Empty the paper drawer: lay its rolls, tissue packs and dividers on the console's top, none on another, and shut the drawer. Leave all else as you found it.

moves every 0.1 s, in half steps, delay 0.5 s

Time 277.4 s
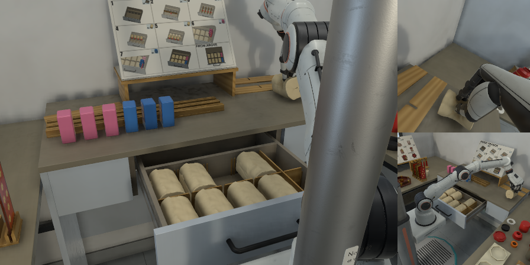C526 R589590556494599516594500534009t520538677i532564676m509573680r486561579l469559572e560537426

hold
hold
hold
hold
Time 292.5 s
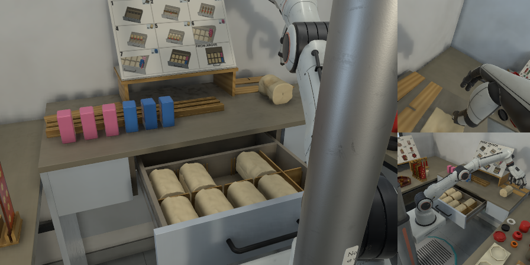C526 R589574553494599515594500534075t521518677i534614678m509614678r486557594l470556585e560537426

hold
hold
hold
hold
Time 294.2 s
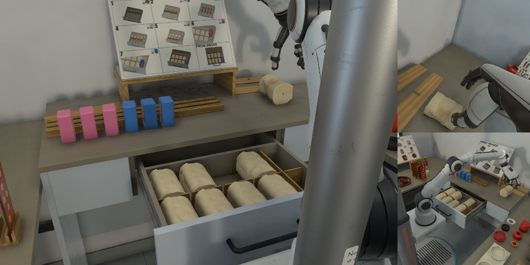C526 R580576540490598516594504535087t521512677i534621678m509621678r486557594l470556585e558519412

R439518417497500510500
R440516418497500508500
R439516421497500510500
R438516419497500510500
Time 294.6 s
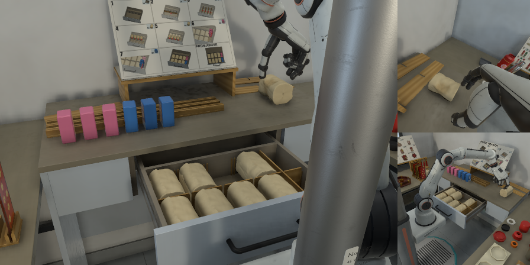C526 R566580523485597517594509534087t521512677i534621678m509621678r486557594l470556585e555505394

R440514420497500510500
R441514422497500510500
R442514424497500510500
R441516422497500508500
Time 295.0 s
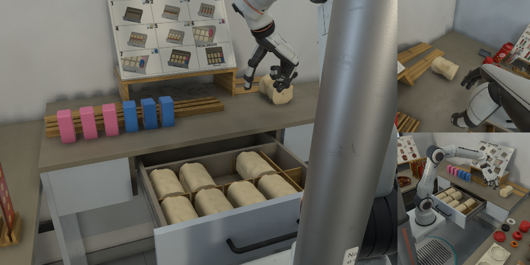C526 R552584505479596518593514534087t521512677i534621678m509621678r486557594l470556585e553498379

R439518423498498507500
R440524425498498505500
R445530427498500505500
R449536430
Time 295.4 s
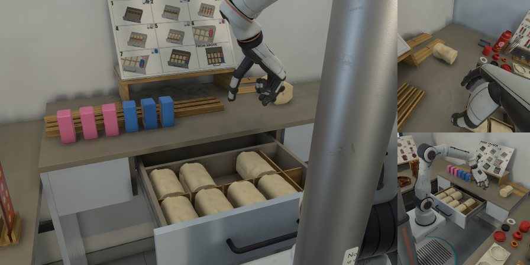C526 R538587488472594518592521533087t521512677i534621678m509621678r486557594l470556585e554494365

R448540433
R446540435
R447540437496498501500
R452540439
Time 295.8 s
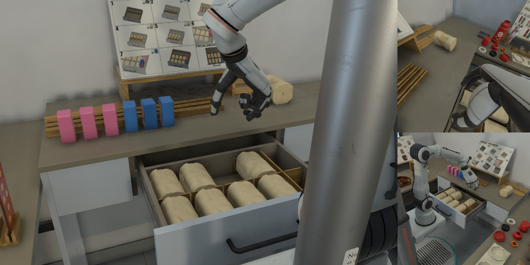C526 R525592471469593519591524533087t521512677i534621678m509621678r486557594l470556585e556493354

R460542447
R469550461
R481556473
R490556487
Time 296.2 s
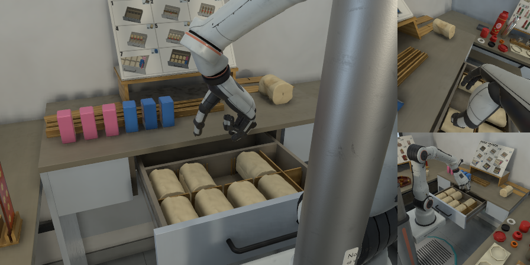C526 R513601456468593519591525533087t521512677i534621678m509621678r486557594l470556585e558493350

R496552495
R498538501
R500522500
R502510499
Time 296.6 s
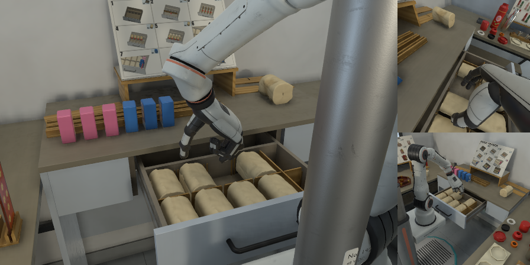C526 R505612446468593518591525533087t521512677i534621678m509621678r486557594l470556585e557493351

hold
hold
hold
hold
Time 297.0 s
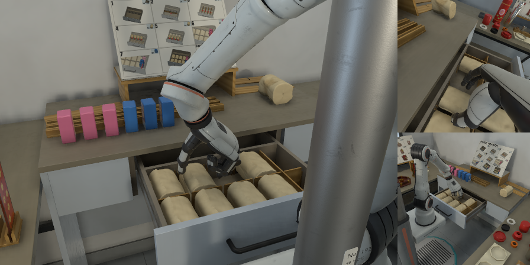C526 R504622444467593517591526533087t521512677i534621678m509621678r486557594l470556585e552493356

hold
R503500501
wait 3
R501502502497500499500
R500506504492498497500
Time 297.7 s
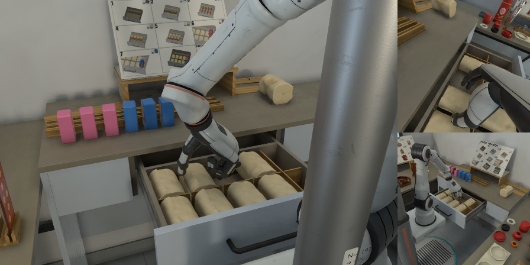C526 R504623444467593517591526534087t521512677i534621678m509621678r486557594l470556585e551493356

R500508504489496494500
R501510504489496494500
R501510504487496494500
R501510504487496494500
R501510504491498495500
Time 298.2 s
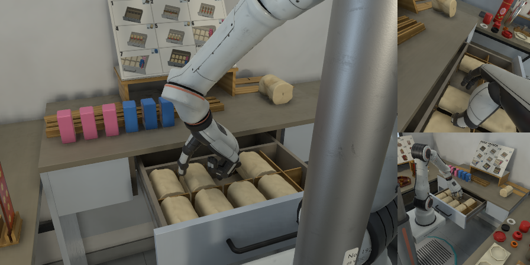C526 R504623445468593516591526533087t521512677i534621678m509621678r486557594l470556585e551493357

R501510502
R502510499
R502508499
R502508499
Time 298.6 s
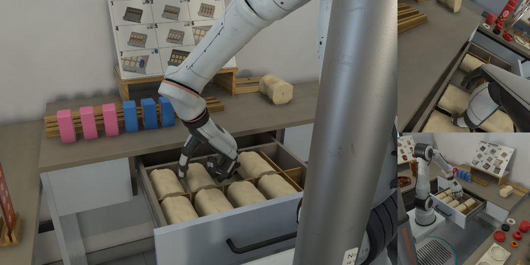C526 R504626445472596506591524534087t521512677i534621678m509621678r486557594l470556585e547494362

R502510499
R502508499
R502504499
hold
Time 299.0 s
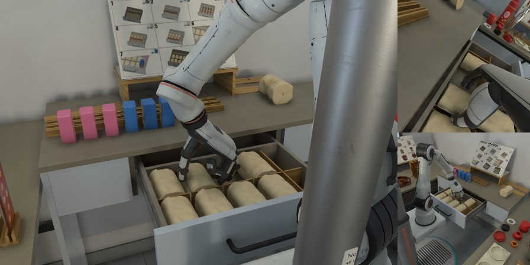C526 R504628445474596503591524534087t521512677i534621678m509621678r486557594l470556585e545495365

hold
hold
Rt500506500i500495500m500495500
R500500500498500501500t500511500i500489500m500489500
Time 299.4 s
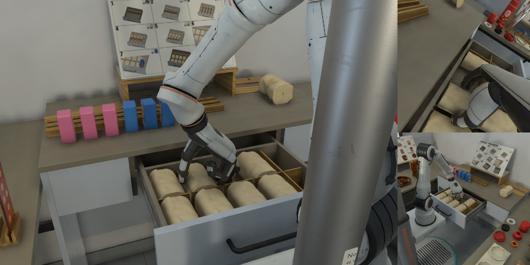C526 R504630445474596503591524534088t521512677i534621678m509621678r486557594l470556585e544496366

Rt500512500i500488500m500488500
Rt500511500i500490500m500490500
Rt500508500i500495500
Rt500503500i500497500
Rt500502499m500497499r500500499l500500499
Rt500505499i500496500m500496499r500500496l500500496
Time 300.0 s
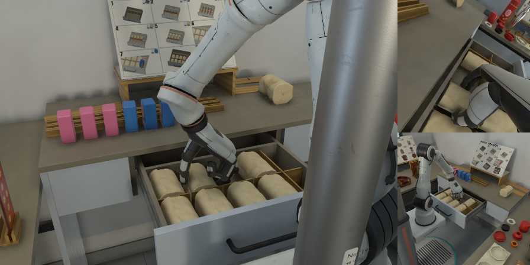C526 R504630445473596502591524533074t521518677i534613678m509613678r486557594l470556585e544496366

hold
Rr500500496l501501496
R502498499t501506500i499497500m499496500r500500496l501501496
R502496499r500501496
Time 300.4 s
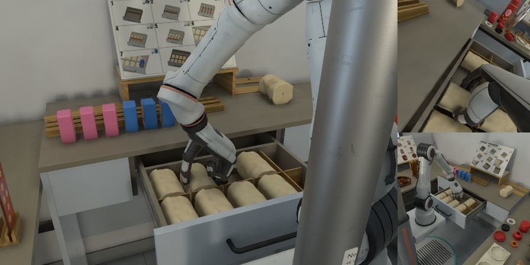C526 R504630445473596502591524533064t521522677i534607678m509607678r486557594l470556585e544496366

R502494499r500501497l500501497
R504488500t500506499i500496499m500496499r500501498
R504482500t500507499r499502498
R504474500
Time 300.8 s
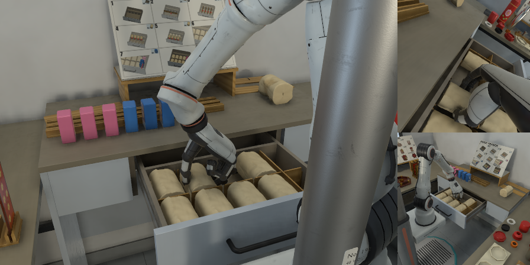C526 R504630445473596502591524533062t521522677i534605678m509605678r486557589l470556580e544496366

R504468500502498499500
R505460502
R505458502500500500500
R505450502
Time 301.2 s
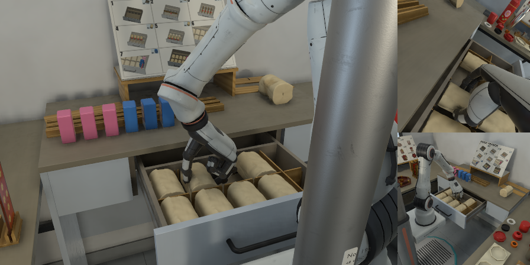C526 R505629445473596502591524533059t521524677i533604678m509604678r486558585l470558576e544495365

R505448502
R508446503
R512444504
R518440508
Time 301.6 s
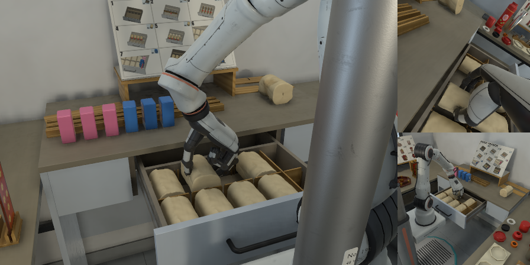C526 R506621446474596503591524534058t521524676i534603678m509604678r486559584l470558576e547494362

R524438512
R529438514
R534438515
R538444519
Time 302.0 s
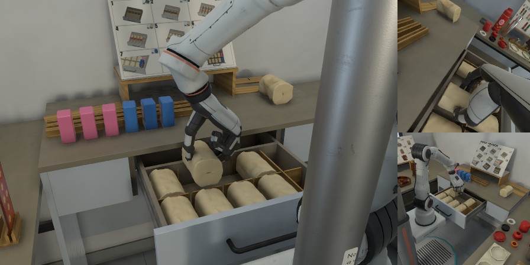C526 R507610446474596503591524534058t521524676i534603678m509603678r486559584l470558576e552493357

R545452527
R553462537502500499500
R561470547504502500500
R567478555506502500500
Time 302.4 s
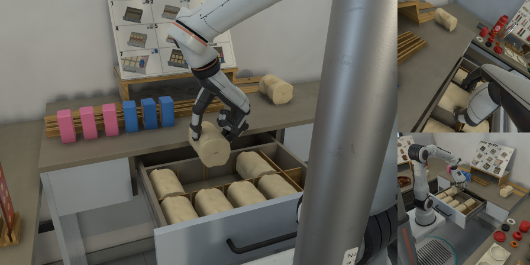C526 R512597449473596503591524534058t521524676i534603678m509603678r486559584l470558576e556493352

R571486560506502498500
R574490561506502498500
R576488560506502500500
R574488563508502499500
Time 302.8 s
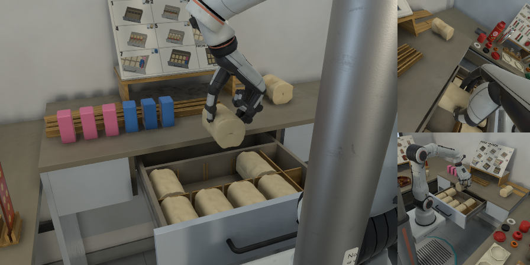C526 R523587456473596503591524534058t521524676i534603678m509603678r486559584l470558576e558493349

R575488565
R573488564506502498500
R573486564508502499500
R573486564508502499500
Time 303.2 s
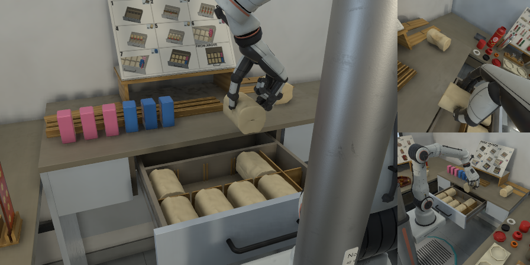C526 R538584469473596506591524534058t521524676i534603678m509603678r486559584l470558576e557493352

R573488564508502499500
R570490563
R568492563506502498500
R568494568506502498500
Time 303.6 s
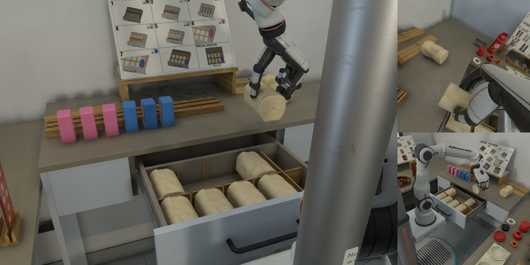C526 R554581484473596509591523534058t521524676i534603678m509603678r486559584l470558576e557493359

R564496569
R561496573
R561496577
R560496575504502500500
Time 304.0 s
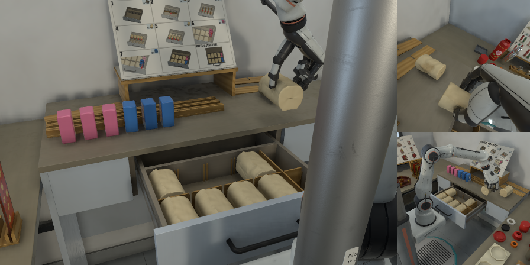C526 R568579496472595512591522535058t521524676i534603678m509603678r486559584l470558576e558495369

R560496575
R552498572
R543502571
R525506570
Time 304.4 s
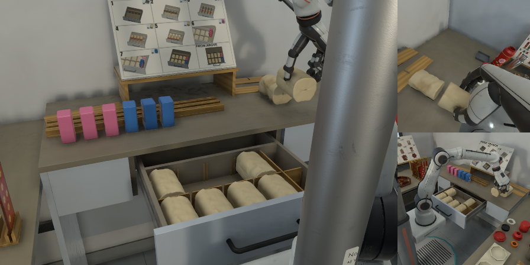C526 R584578514473595513591521534058t521524676i534603678m509603678r486559584l470558576e562500384

R511508565
R496508562
R487510559
R486512553
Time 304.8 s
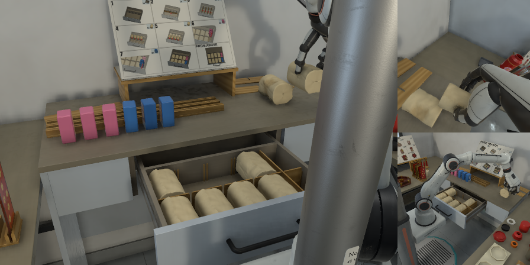C526 R597578530472595514592522534057t521524676i534603678m509603678r486559584l470558576e567510401

R488516546
R490524534
R492530524
R495530515
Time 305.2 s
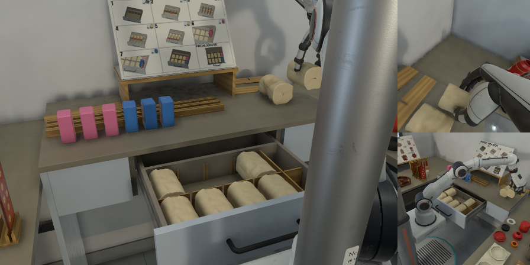C526 R598581545473595514592521534057t521524676i534603678m509603678r486559584l470558576e570524416

R497528508
R497520503
R498510501
R499502498
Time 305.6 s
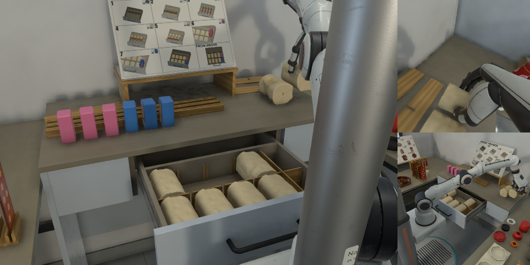C526 R596586554473595515592521534057t521524676i534603678m509603678r486559584l470558576e570542428

hold
R499496498
hold
hold
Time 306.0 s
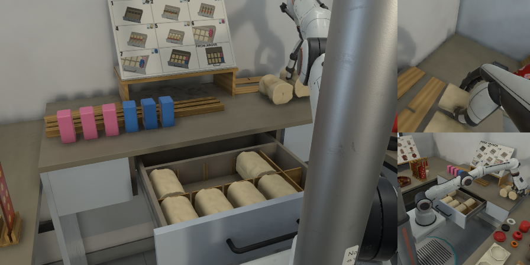C526 R596592556473595515592521534057t521524676i534603678m509603678r486559584l470558576e570546429

hold
hold
R499496496
R498496494
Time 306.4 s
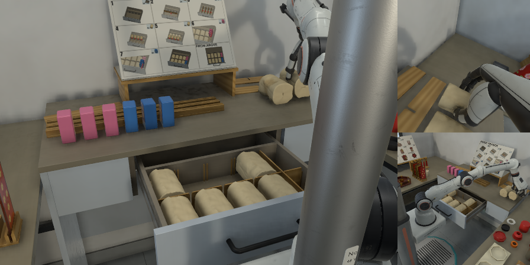C526 R595592556473595515592521534057t521524676i534603678m509603678r486559584l470558576e570545429

hold
hold
R500496496
hold
hold
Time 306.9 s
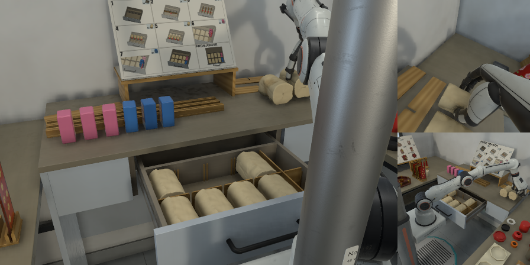C526 R595592556473595515592521534057t521524676i534603678m509603678r486559584l470558576e570545429

R499498496
hold
R499500498
R499504498
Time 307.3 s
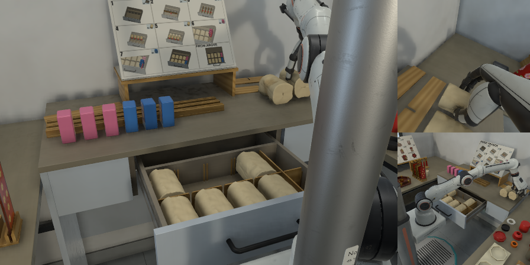C526 R595592556473595515592521534057t521524676i534603678m509603678r486559584l470558576e569544429

R499508498
R499508498
R499508498
R499506498
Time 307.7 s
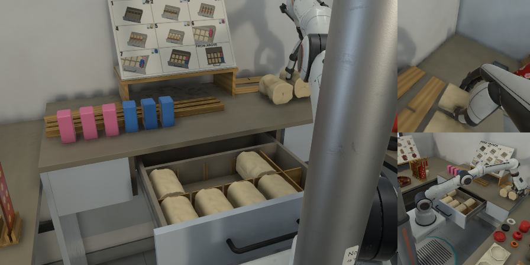C526 R595592556473595516592521534057t521524676i534603678m509603678r486559584l470558576e569543428

R499506498
R499506498
R499504496
R499500496499500498500
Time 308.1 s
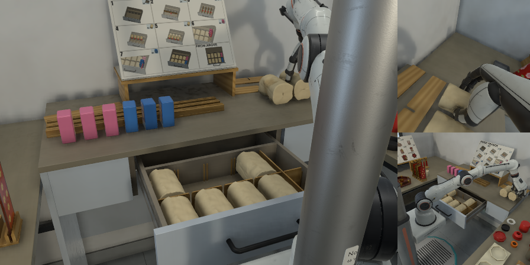C526 R595594556473595515592521534057t521525676i534603678m509603678r486559584l470558576e569544428

hold
hold
hold
R499500498t501505500i500498500l500500501
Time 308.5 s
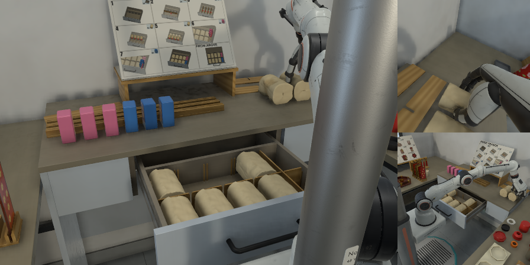C526 R595596556473595515592521534057t521525676i534603678m509603678r486559584l470558576e569543428

R499500498501500502500t501503500i500501500m500501500r500500503l500499502
Rt500497500i500508500m500508500r500499507
R501498497t500496500i500509500m500509500r500500506l501497505
Rt500496500i500507500m500507500r500501504
Ri500503500r500500503l501499504
Rm500501500
